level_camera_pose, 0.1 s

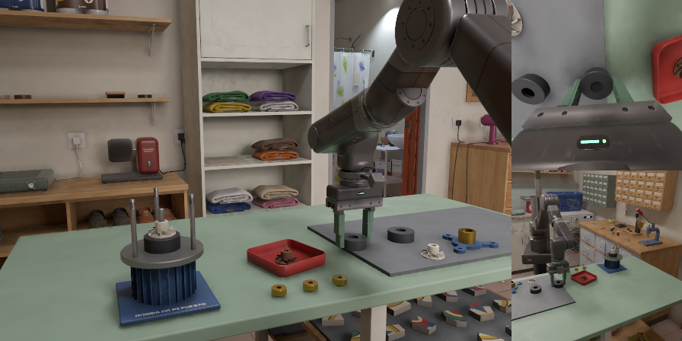R 206 294 890, 0 100 0, -94 0 -34, 56. Camera 318, 0 16 99, 100 1 0
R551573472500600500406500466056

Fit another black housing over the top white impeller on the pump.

R551572472500600500406500466048
